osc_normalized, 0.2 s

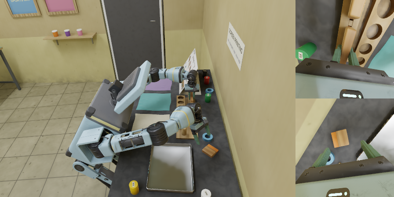R 664 -41 112, 32 -28 -91, -66 -75 0, 96. L 611 430 81, 0 -1 -100, -100 -1 0, 22. Base. Camera 518 -1008 1112, -15 80 -58, 99 12 -9

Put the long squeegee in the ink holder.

[0.000, 0.000, 0.000, 0.000, 0.000, 0.000, -0.76, 0.001, 0.004, -0.022, 0.000, 0.000, 0.000, 1.00, 0.000, 0.000, 0.000]
